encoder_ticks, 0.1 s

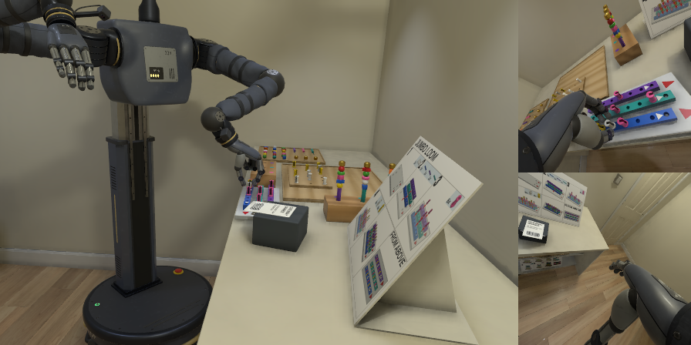R joints 67 97 -48 130 78 -77 46, 415 -400 351, 0 0 -100, 98 -18 0, 96, tips 15 -30 113, 21 123 113, 4 124 114, -13 124 110, -29 118 91. L joints 75 10 -106 91 52 -105 144, 494 63 66, 0 4 -100, -52 -85 -4, 18, tips 15 -31 124, 23 -63 125, 7 -63 125, -10 -41 64, -22 -40 59. Torso joints 749. Base. Camera 1311 -761 410, -66 70 -26, 72 69 4
2814,3148,1501,3522,2938,1173,2568,96,15,-30,113,21,123,113,4,124,114,-13,124,110,-29,118,91,2896,2167,845,3087,2638,851,3689,18,15,-31,124,23,-63,125,7,-63,125,-10,-41,64,-22,-40,59,749,0,0,2048

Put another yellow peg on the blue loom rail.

2814,3149,1501,3522,2938,1173,2568,96,15,-30,112,21,123,113,4,123,114,-13,124,111,-29,120,90,2909,2172,859,3104,2649,833,3686,18,15,-30,124,24,-63,125,7,-64,125,-10,-41,66,-21,-39,60,749,0,0,2048
